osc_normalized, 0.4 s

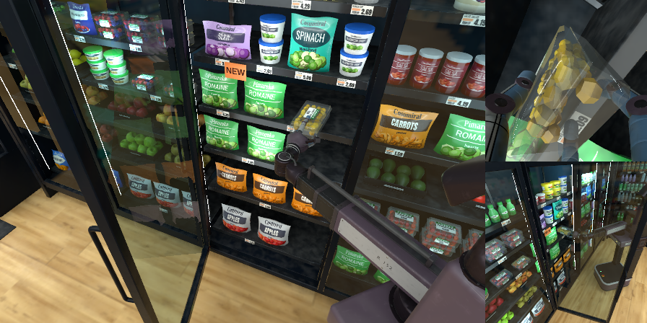R 773 -51 282, 67 -75 3, 2 -2 -100, 68, tips 0 -45 156, 31 26 152, -31 25 152. Camera -148 575 999, 72 -27 -63, -36 -93 -1

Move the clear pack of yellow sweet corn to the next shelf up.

[0.010, -0.008, -0.041, 0.019, 0.032, -0.003, 0.26, 0.000, 0.000, 0.000, 0.000, 0.000, 0.000, 0.000, 0.000, 0.000]
